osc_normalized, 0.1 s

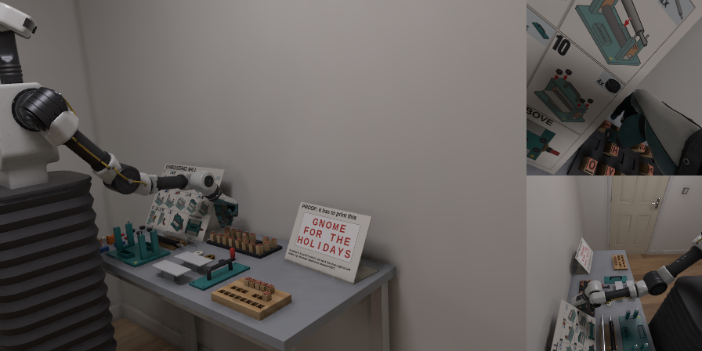R 635 -148 61, 0 0 -100, 100 4 0, 10, tips 15 29 125, 16 64 125, 6 44 75, -10 40 66, -21 39 59. Base. Camera -437 -1559 595, 66 72 -20, 72 -68 -8

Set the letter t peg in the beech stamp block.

[0.001, 0.002, -0.001, 0.000, 0.000, 0.000, 0.79, 0.000, 0.000, 0.000, 0.000, 0.000, 0.000, 0.000, 0.000, 0.000, 0.000, 0.000, 0.000, 0.000, 0.000, 0.000, 0.000, 0.000, 0.000]
